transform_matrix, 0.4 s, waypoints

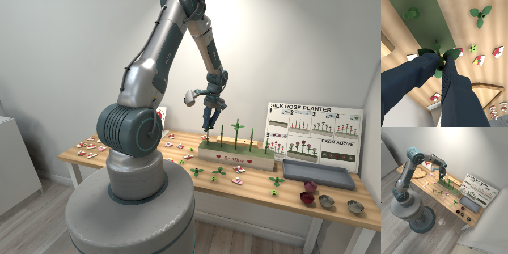R 534 -100 181, -6 18 -98, -70 70 17, 12. Base. Camera -380 -281 600, 87 25 -41, 27 -96 -2
matrix: -0.716 -0.696 -0.058 0.534 -0.693 0.698 0.182 -0.100 -0.086 0.171 -0.982 0.181; gripper: 0.012
base: 0.000 0.000 0.000

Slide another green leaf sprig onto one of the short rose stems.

matrix: -0.716 -0.695 -0.061 0.533 -0.693 0.698 0.181 -0.103 -0.083 0.172 -0.982 0.168; gripper: 0.000
